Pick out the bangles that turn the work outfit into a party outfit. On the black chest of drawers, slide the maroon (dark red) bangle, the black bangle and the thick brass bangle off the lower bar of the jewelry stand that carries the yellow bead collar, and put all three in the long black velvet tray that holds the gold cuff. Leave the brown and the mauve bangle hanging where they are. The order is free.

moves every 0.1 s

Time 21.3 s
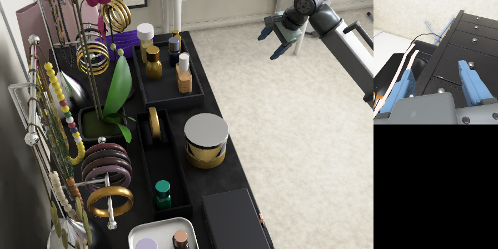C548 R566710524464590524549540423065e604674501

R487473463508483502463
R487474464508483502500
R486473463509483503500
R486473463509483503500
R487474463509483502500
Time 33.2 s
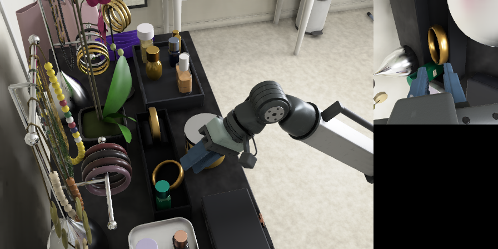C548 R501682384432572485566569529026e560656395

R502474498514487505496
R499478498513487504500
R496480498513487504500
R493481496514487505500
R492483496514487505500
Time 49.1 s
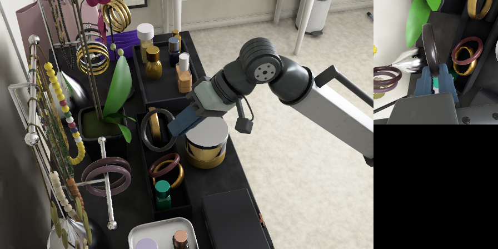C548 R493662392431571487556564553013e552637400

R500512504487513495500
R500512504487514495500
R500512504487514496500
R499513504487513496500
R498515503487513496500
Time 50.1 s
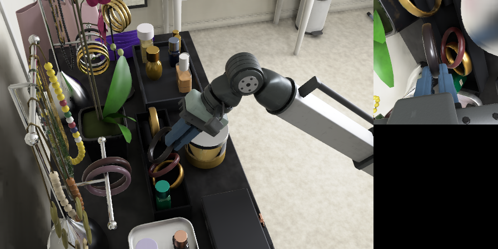C548 R491677395436576485577564496013e548648404

hold
hold
R499507500
R497514500500501501500
R496517500
R497514499499501500514
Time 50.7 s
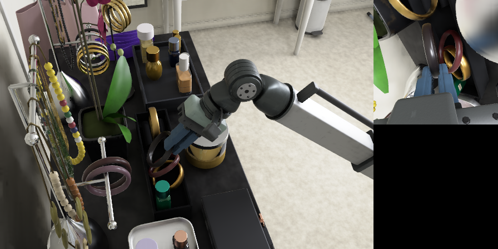C548 R491680395436575485576564495013e548652404

R498509499499500500509
hold
hold
hold
hold
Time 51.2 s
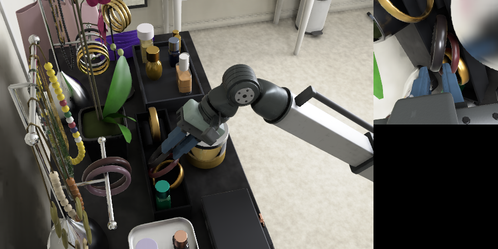C548 R490683394436575485576564494022e547655404

hold
hold
R507497502
R513494503501500499500
R517492504
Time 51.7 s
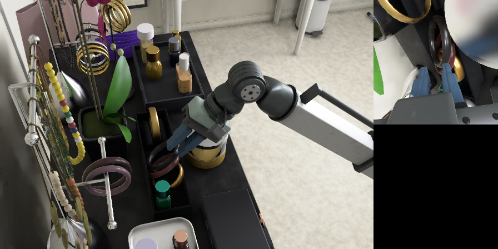C548 R493682395436575485577564495022e550653404

R515491503
R514485502
R511478501500500500540
R510468500500500500540
R510460500500500500540
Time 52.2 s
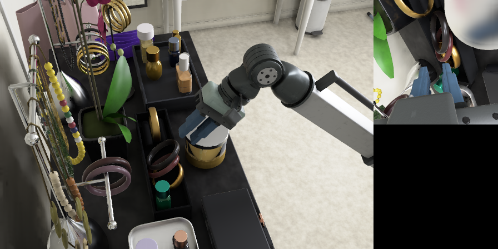C548 R500670396436576485577564495022e556644405

R512457500500500500540
R512462502500500500540
R510472502500500500540
R508481502500500500540
R504490501500500500540
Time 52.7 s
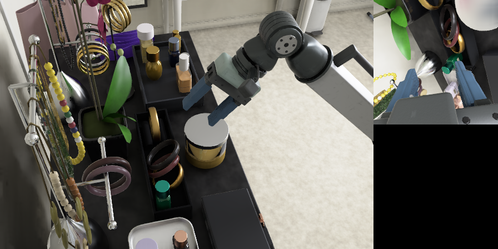C548 R506654397436576485577564495063e560628406

R501496500500500500535
hold
hold
hold
hold
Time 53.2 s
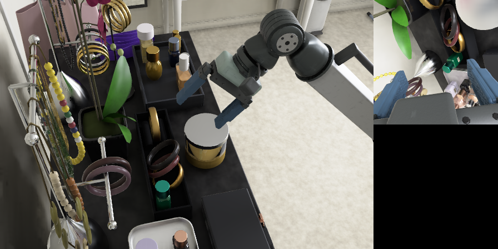C548 R505653397436576485577564495094e561627406

hold
hold
hold
hold
hold
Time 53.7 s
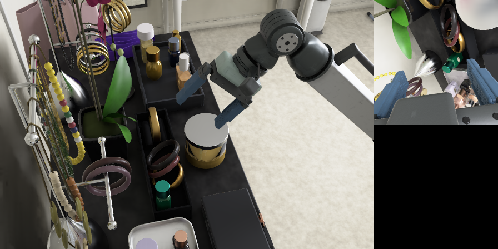C548 R505653397436576485577564495094e560627405

hold
hold
hold
hold
hold
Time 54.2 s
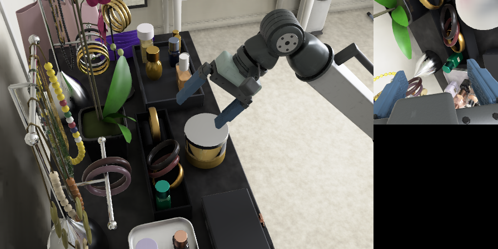C548 R505653397436576485577564495094e560627405

done
